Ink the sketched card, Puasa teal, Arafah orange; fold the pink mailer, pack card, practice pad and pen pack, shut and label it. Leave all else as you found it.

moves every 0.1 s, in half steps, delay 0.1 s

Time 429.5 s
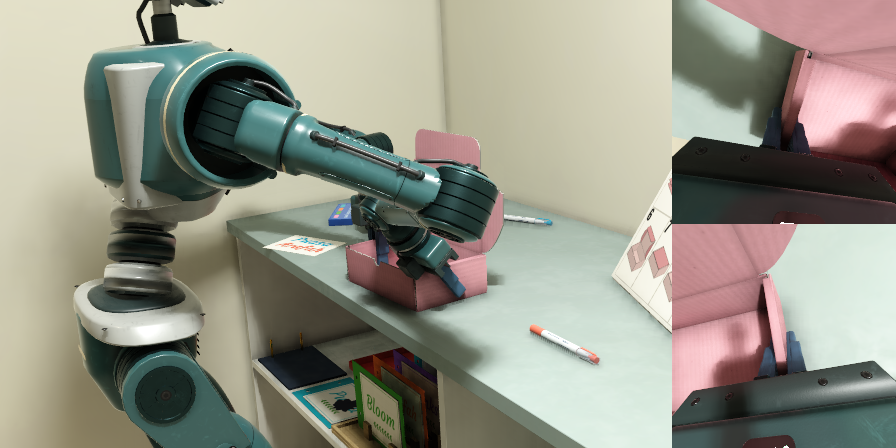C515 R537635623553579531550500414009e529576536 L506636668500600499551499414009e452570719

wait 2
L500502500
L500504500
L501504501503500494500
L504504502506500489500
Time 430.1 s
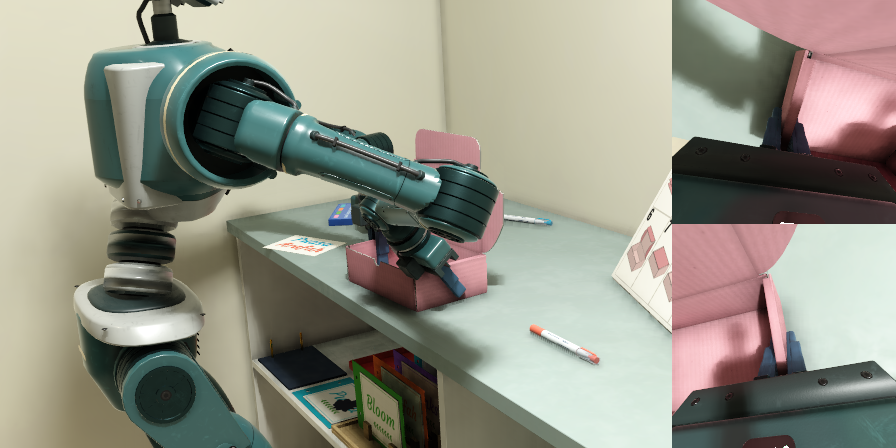C515 R537635623553579531550500414009e529576536 L506636668501600500551499414009e452570719

L506504503510500482500e497494506
L508504503513500476509
L510504504516500471500
R501508499 L510504504518500469500
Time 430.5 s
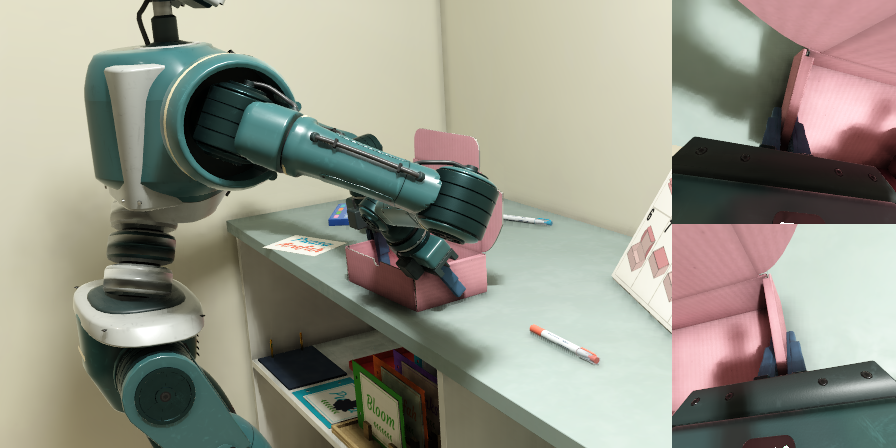C515 R537635623553579531550500414009e529576536 L507636669516598509551499414009e451570720

L510502504516500471500
L508500503516500471500
L508500503518500472500
L508500503516500474500
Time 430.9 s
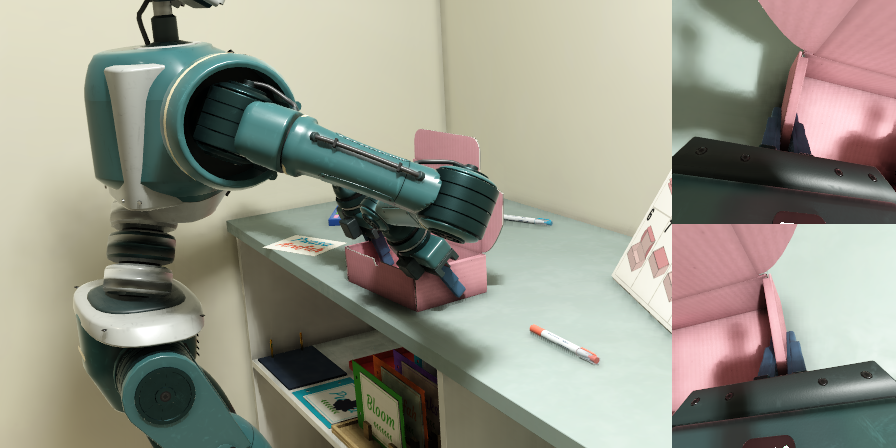C515 R537635623553579531551500414009e529576536 L509635670537591521551499414009e450572720

L507498502513500476500
L506498500512502478500
L504500499510502482500e502506496
L501500499507500487500e504502496
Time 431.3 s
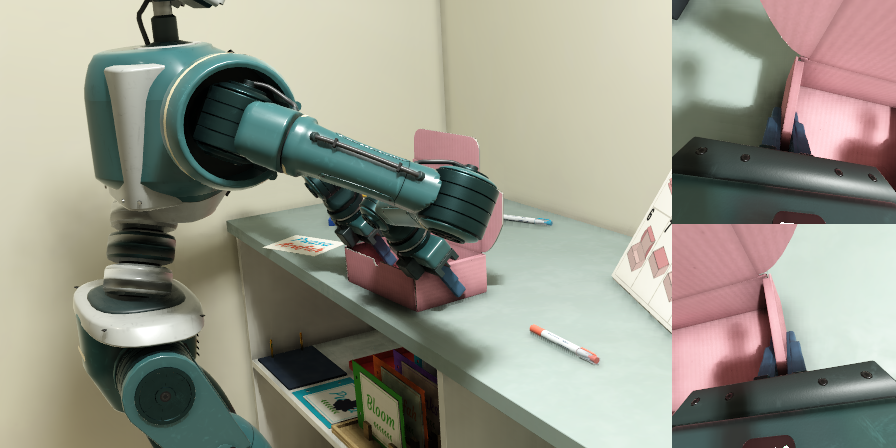C515 R537635623553579532551500414009e529576536 L510634671550582529551499414009e450574720

L500500497504500493500
hold
hold
L500504497501502499507
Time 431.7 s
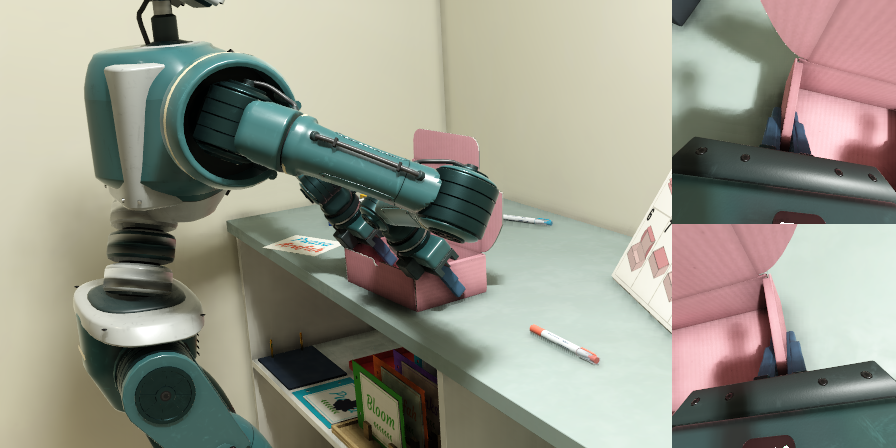C515 R537635623553579532551500414009e529576536 L510634671552580530551499414009e450574719

L500508497
L500510497
L500514497
L499520496
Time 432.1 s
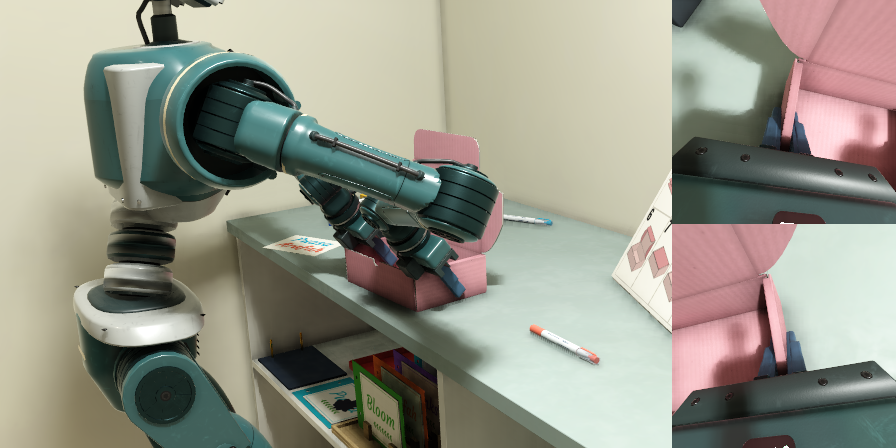C515 R537635623553579531551500414009e529576536 L511634671553579531551500414009e450574719

L499524496
L500524497
L500526497
L500528497
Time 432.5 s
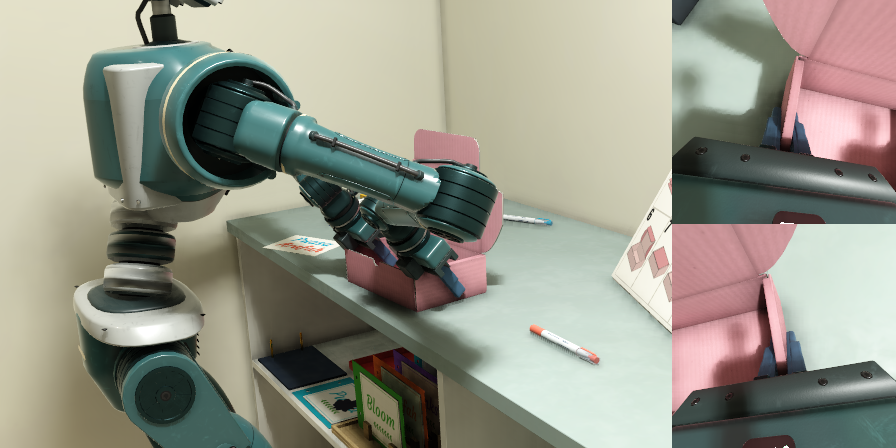C515 R537635623553579531551500414009e529576536 L510635671553579531551500414009e450575719

L500532497
L501534499
L500534500
hold
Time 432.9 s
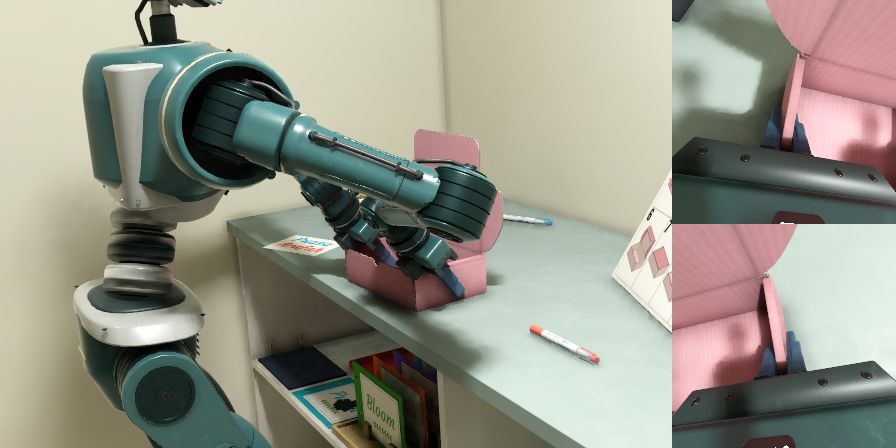C515 R537635623553579531551500414009e529576536 L510636671552580530551500414009e450575719

hold
hold
hold
hold
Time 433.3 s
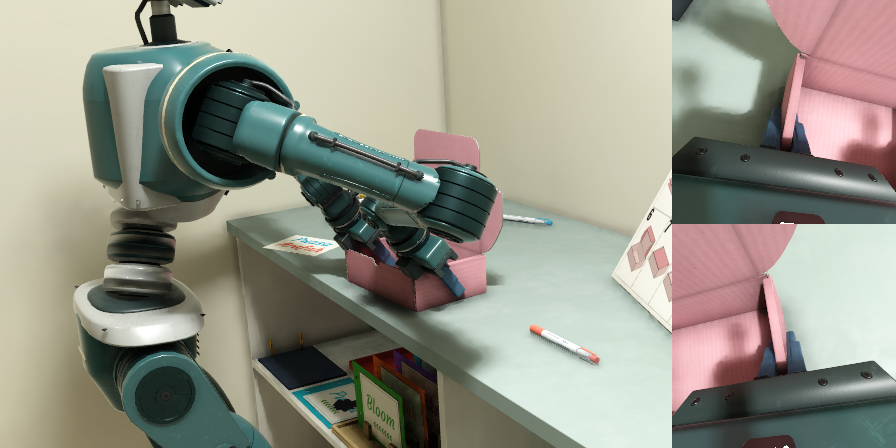C515 R537635623553579531551500414009e529576536 L510636671552580530551499414009e450575719

R503504500501502499521 L500526500502502496509
L501520501
R503502500 L501512501
R503500500 L503506500
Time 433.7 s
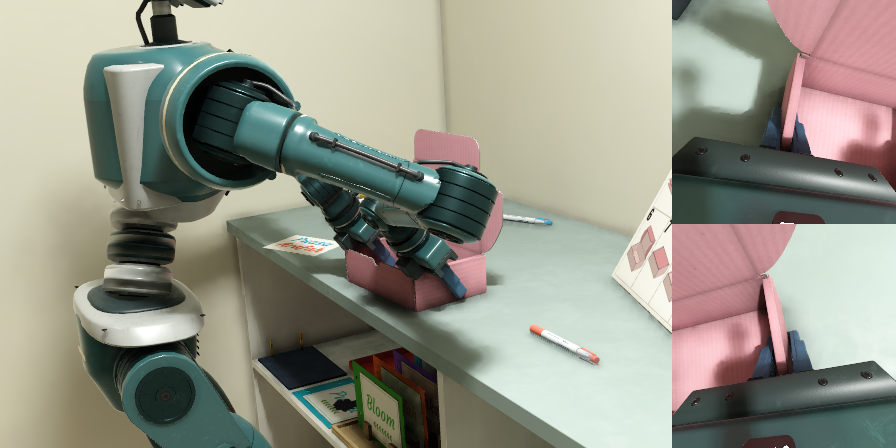C515 R537635623553579532550501414023e529576535 L510636671552580530551499414009e450575719

R499490496 L503502500
R493476493499500499500 L503498500
R486458491 L501496501
R480446488 L501496501
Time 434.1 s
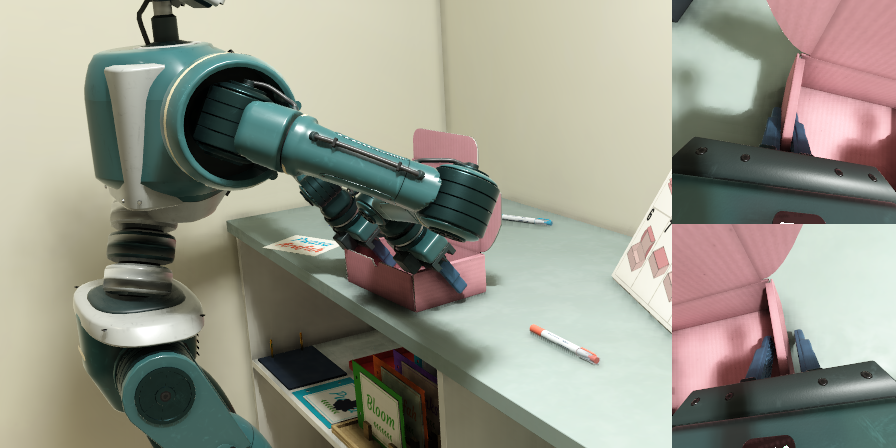C515 R535631622553579531550500414030e529575535 L510635671553580530550499413009e450575719

R481444483503500506500
R481448477505500511500e499466465
R487462469509498519500e492464442
R491476464514496526500e479466423
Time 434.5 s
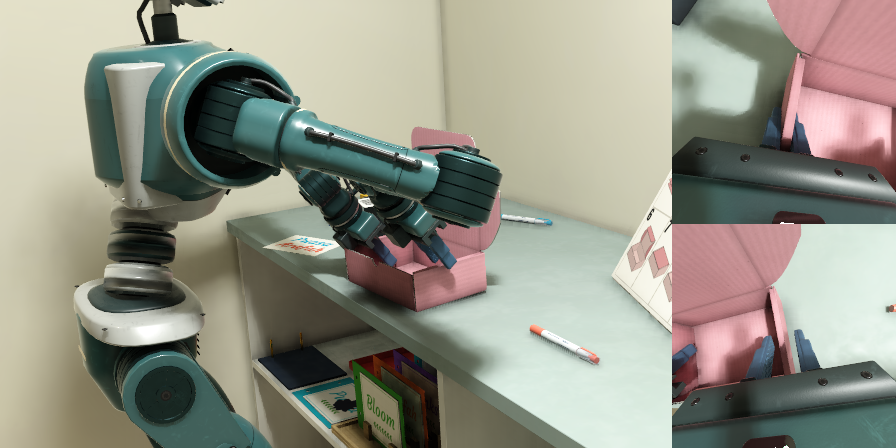C515 R531618617547581535551508414030e529568526 L510635671553579530550499413009e450575719

R492484463515496527500
R494486464515496527500
R495490463516496529500
R497488465518496527500
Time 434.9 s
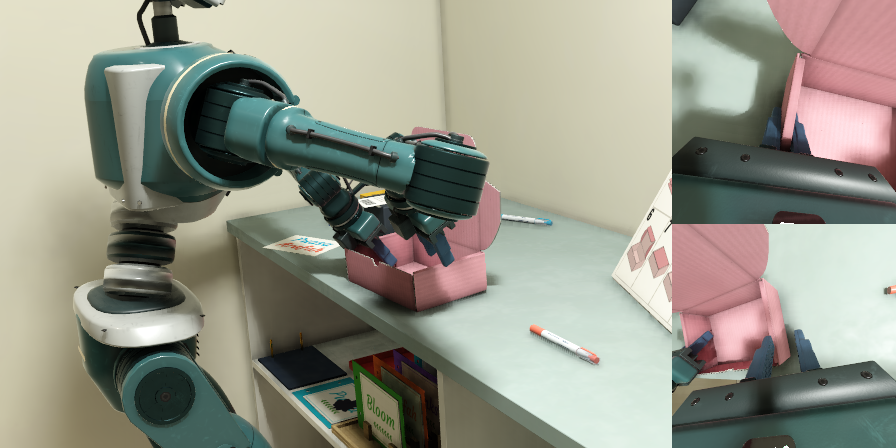C515 R530615609528584546549529418030e521561509 L511635671553579530550499413009e450575719

R496490470512498522500
R498492480508498514500
R499498490505498509500
hold
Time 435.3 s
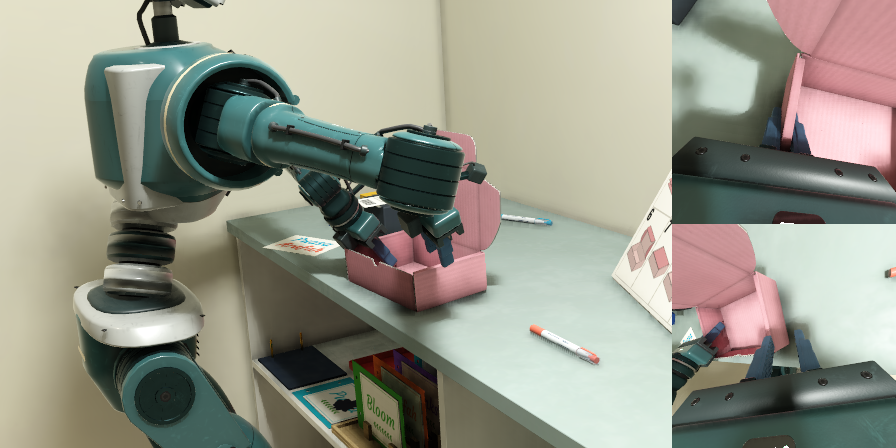C515 R529613604517583553546541421030e515557500 L510635671553579530550499413009e450575719

hold
hold
R500500500
L500500500500500500520
hold
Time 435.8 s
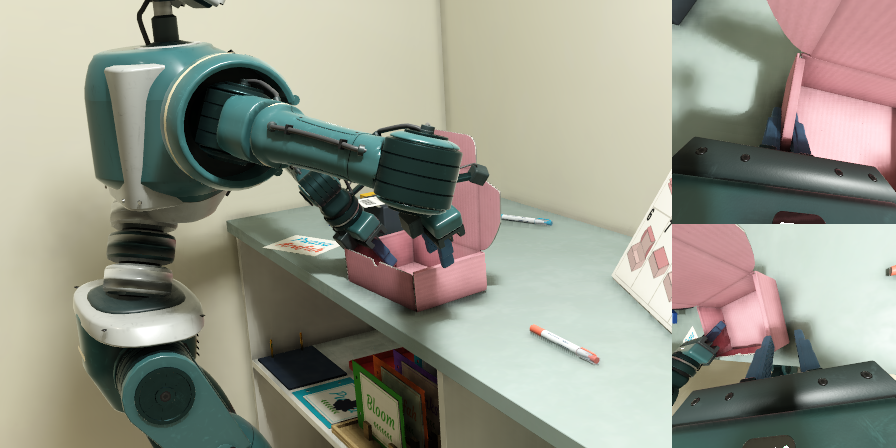C515 R529613604516583553546541421030e515557500 L510635671553579530550499413011e450575719

hold
hold
hold
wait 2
L497490497497500503500
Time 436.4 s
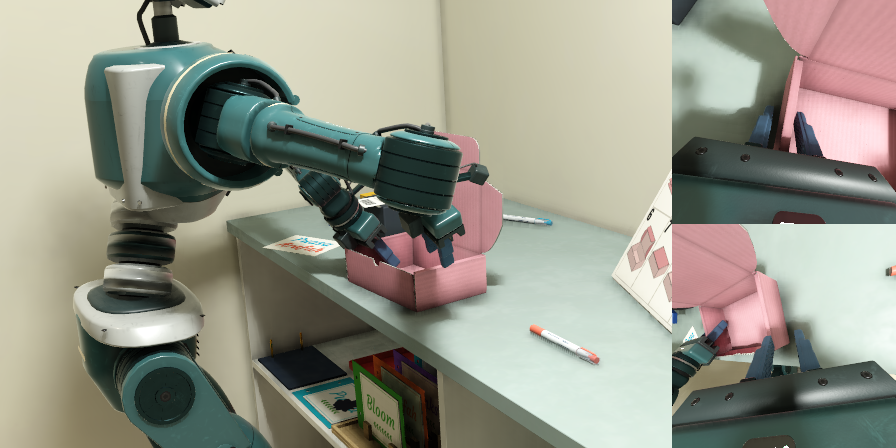C515 R529613604516583553546541421030e515557500 L510635671553579530550499413029e450575719

L493476493493500504500e501482507
L489460491490500507500e498472513
L485450493487500510500e491468517
L480446497481502512500
